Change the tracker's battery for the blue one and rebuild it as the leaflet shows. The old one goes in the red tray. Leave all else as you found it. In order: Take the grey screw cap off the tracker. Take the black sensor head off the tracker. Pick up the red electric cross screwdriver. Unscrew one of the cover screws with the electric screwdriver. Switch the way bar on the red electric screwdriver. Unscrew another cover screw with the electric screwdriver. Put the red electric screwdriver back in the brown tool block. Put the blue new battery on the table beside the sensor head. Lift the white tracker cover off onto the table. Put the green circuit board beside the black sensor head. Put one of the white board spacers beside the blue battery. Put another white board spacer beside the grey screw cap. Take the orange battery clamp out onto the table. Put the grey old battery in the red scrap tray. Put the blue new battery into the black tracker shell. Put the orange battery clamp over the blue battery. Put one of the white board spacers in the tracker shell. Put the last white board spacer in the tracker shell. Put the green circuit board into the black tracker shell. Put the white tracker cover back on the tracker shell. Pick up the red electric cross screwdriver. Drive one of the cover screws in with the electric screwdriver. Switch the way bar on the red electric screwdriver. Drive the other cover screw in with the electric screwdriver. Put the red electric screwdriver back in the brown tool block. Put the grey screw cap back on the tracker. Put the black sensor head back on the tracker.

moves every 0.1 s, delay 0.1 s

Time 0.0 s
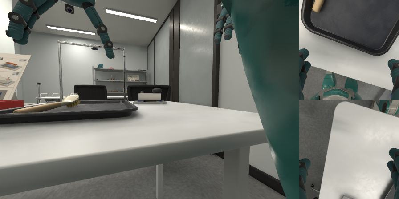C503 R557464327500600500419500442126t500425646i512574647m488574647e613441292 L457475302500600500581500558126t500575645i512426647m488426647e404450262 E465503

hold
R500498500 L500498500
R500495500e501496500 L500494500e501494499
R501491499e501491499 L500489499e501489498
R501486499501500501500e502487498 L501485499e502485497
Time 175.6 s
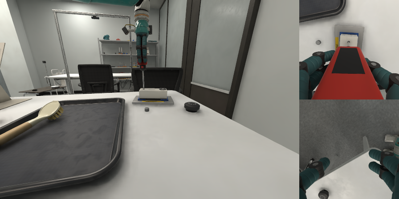C517 R596495279504599516462516409065t500459646i512541647m488541647e634451209 L492490382502600499504501600036t500525645i512472646m488473646e441447330 E522517

L500503500
hold
hold
L499504501
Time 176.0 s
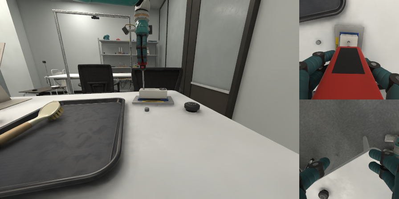C517 R596495279504599516462516409065t500459646i512541647m488541647e634451209 L492490382502600499504501600036t500525645i512472646m488473646e441447330 E522517

hold
hold
L500504500
L500504500
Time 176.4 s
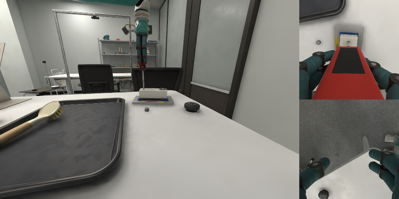C517 R596495279504599516462516409065t500459646i512541647m488541647e634451209 L492490382502600499504501600036t500525645i512472646m488473646e441447330 E522517

L500504500
L500499501500500500500
hold
hold
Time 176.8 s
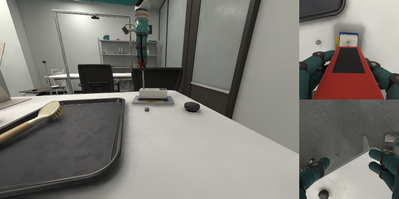C517 R596495279504599515462516409065t500459646i512541647m488541647e634451209 L492490383502600499504501600036t500525645i512472646m488473646e441447330 E522517

hold
hold
L500499500
hold
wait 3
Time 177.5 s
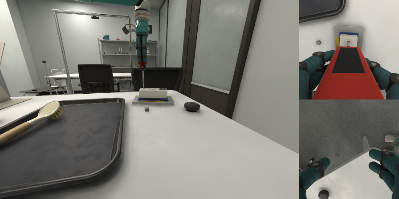C517 R596495279504599515462516409065t500459646i512541647m488541647e634451209 L492490382502600499504501600036t500525645i512472646m488473646e441447330 E522517

hold
L500499500
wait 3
L500498500
L500496500
L500494500
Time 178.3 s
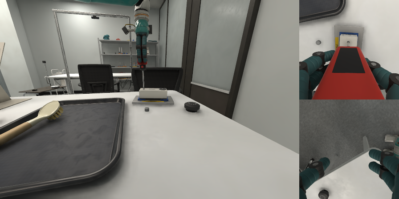C517 R596495279504599515462516409065t500459646i512541647m488541647e634451209 L492490383502600499504501600036t500525645i512472646m488473646e441446330 E522517

L501493500
L503493498501500501500
L502493497
L501494497
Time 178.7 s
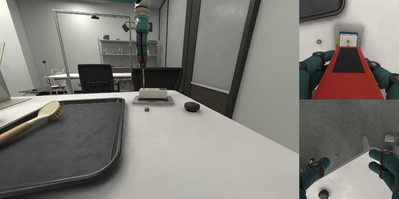C517 R596495279504599515462516409065t500459646i512541647m488541647e634451209 L493487382501600500504500600036t500525645i512472646m488473646e442445330 E522517

L502494497501501501500
hold
L501497499
hold
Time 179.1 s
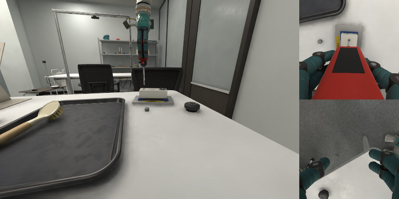C517 R596495279504599515462516409065t500459646i512541647m488541647e634451209 L493485381500600501505499600036t500525645i512472646m488473646e442444329 E522517

hold
hold
R496500504502499500500
R491500509504498500500
R484501515506497500500
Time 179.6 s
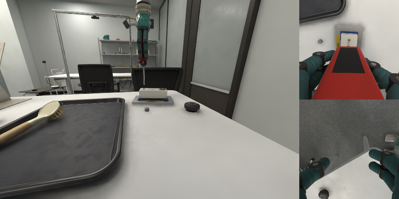C517 R595495281503598517462517409065t500459646i512541647m488541647e634451210 L493485381500600501505499600036t500525645i512472646m488473646e442444329 E522517

R478501522508496501500
R474501527510494501500
R472500530512493501500
R472500530513494501500
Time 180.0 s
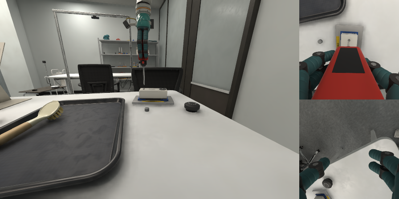C517 R585496291501595530469529409065t500458646i512541647m488541647e634457221 L493485381500600501505499600036t500525645i512472646m488473646e442444329 E522517

R472501529513494501500
R473501527513493501500
R473501525514493501500
R473503523514493501500e495511516
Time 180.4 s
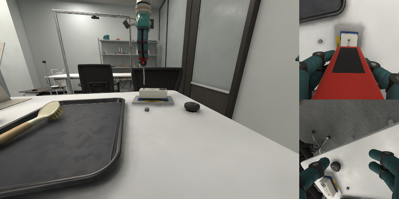C517 R573496304496588548477545414065t500458646i512541647m488541647e631463231 L493485381500600501505499600036t500525645i512472646m488473646e442444329 E522517

R474503522514493501500
R475502521514493501500
R475502520514493501500
R475503521514493501500
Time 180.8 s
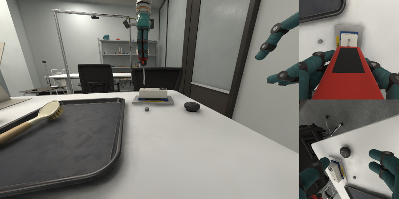C517 R561496314489576564485562423065t500458646i512541647m488541647e629469238 L493485381500600501505499600036t500525645i512472646m488473646e442444329 E522517

R474504521514492501500
R473504520514492501500
R473504519514493501500
R474504520514493501500e489521513
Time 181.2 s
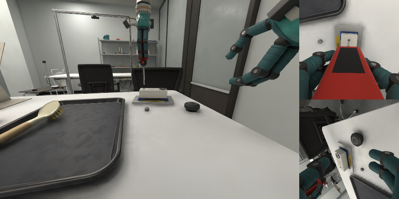C517 R549498323480562576492576436065t500458646i512541647m488541647e624479244 L493485381500600501505499600036t500525645i512472646m488473646e442444329 E522517

R474503521513493501500
R473503522513493501500
R472503521514493501500
R471504521514493501500e483525509
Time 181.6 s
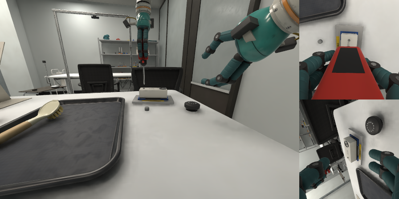C517 R537498333471545584497588452065t500458646i512541647m488541647e618489250 L493484381500600501505499600036t500525645i512472646m488473646e442444330 E522517

R471504521514493501500
R470504519513493501500e471546505
R470506518511494501500e449579495
R470505519511494501500e427590486
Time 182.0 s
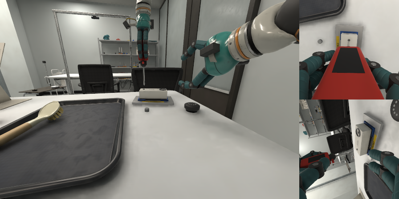C517 R524501342461528588500595469065t500458646i512541647m488541647e604511252 L493486381500600500505500600036t500525645i512472646m488473646e442445329 E522517

R470505519512495501500e421572484
R467506520512495501500e432546490
R466506521512495501500e450522498
R466505523512495501500e463509505
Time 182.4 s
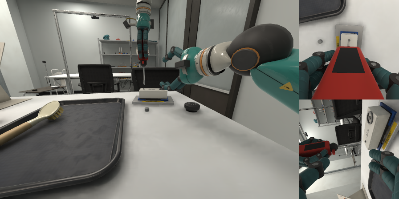C517 R510502351453513587501599486065t500458646i512541647m488541647e576531248 L493485381500600501505499600036t500525645i512472646m488473646e442444329 E522517

R468504526510495501500e467501511
R473503526507496501500e470497513
R500500500500500500500 L500499500
hold
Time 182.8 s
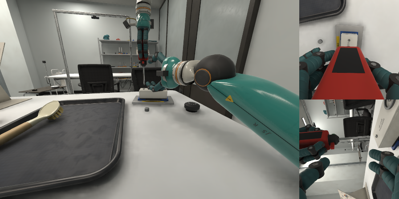C517 R501503357449504586501600495065t500458646i512541647m488541647e569532251 L493485381500600501505499600036t500525645i512472646m488473646e442444330 E522517

hold
hold
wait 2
R499499500
R496497498500498499500
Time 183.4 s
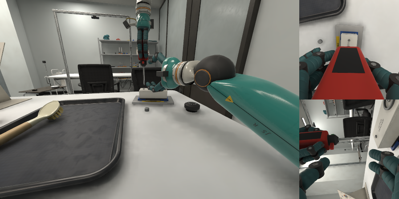C517 R501503357449504586501600495065t500458646i512541647m488541647e569532251 L493485381500600501505499600036t500525645i512472646m488473646e442444329 E522517

R490494496501495498500
R484490494501491498500e517484515
R480489491500489497500e524476520
R499501500500500500500
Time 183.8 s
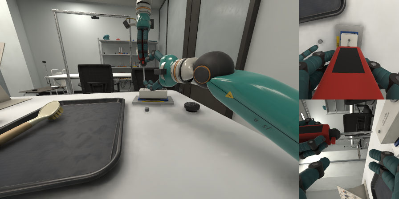C517 R499502356446505584503600496065t500458646i512541647m488541647e571530252 L493485381500600501505499600036t500525645i512472646m488473646e442444330 E522517

hold
hold
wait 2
L500498500500498500500
L500497499500496500500
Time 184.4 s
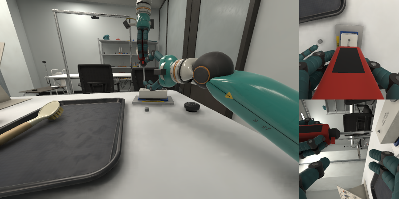C517 R498502356446505584503600496065t500458646i512541647m488541647e570530252 L493485381500600501504499600036t500525645i512472646m488473646e442444329 E522517

L500495499500494500500
L500493499500491500500
L501492498500489500500
L501492498500488500500
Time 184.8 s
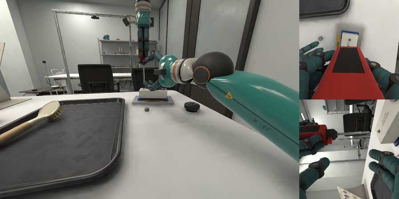C517 R498502356446505584503600496065t500458646i512541647m488541647e570530252 L493483381500600501492499600036t500525645i512472646m488473646e442443329 E522517

L500491498500488500500
L500491499499488500500
L500491499499487500500
L501492498500487500500
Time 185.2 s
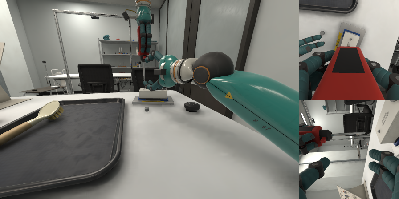C517 R498502356446505584503600496065t500458646i512541647m488541647e570530252 L494479380500600500473500596036t500525645i512472646m488473646e443441329 E522517

L500491498500488500500
L499491498500489500500
L500493499500490500500
L500495499500492500500
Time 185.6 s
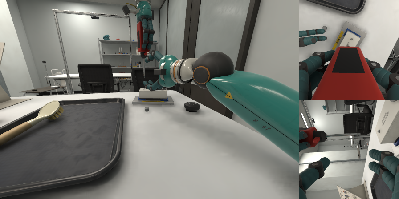C517 R498502356446505584503600496065t500458646i512541647m488541647e570530252 L494476379500600500457500590036t500525645i512472646m488473646e443440328 E522517

L500496499500495500500
L500497500500497500500
hold
hold
